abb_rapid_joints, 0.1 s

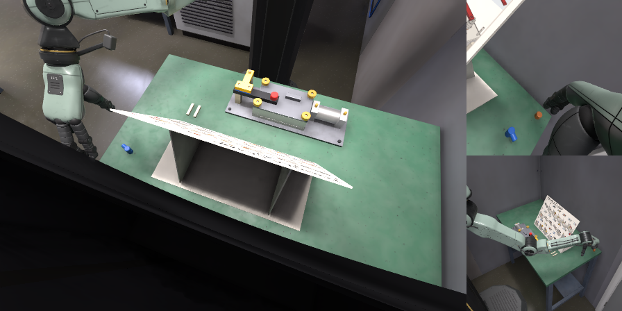R joints 31 43 63 25 -76 -41, 756 -290 921, 2 0 -100, 98 18 2, 115, tips 19 -13 148, 31 125 149, 8 126 150, -13 48 79. Torso joints 646. Base. Camera 914 135 1405, -37 -14 -92, -33 94 -1
MoveAbsJ [30.9,43.3,62.5,24.8,-76.4,-40.6], vmax, fine, tool0;
g_MoveTo 115.2;
Set_thumb [19.4,-12.7,147.5];
Set_index [30.9,125.4,149.1];
Set_middle [8.1,125.7,149.9];
Set_ring [-13.4,48.2,79.3];
Set_torso [646.2];
Set_base [0.0,0.0,0.0];

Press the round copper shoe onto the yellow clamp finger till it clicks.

MoveAbsJ [30.9,43.5,63.1,24.7,-77.0,-40.2], vmax, fine, tool0;
Set_thumb [19.4,-13.1,147.9];
Set_index [30.9,125.7,149.4];
Set_middle [8.0,125.9,149.9];
Set_ring [-13.5,48.2,79.4];
Set_torso [621.0];
Set_base [-0.2,0.0,0.0];
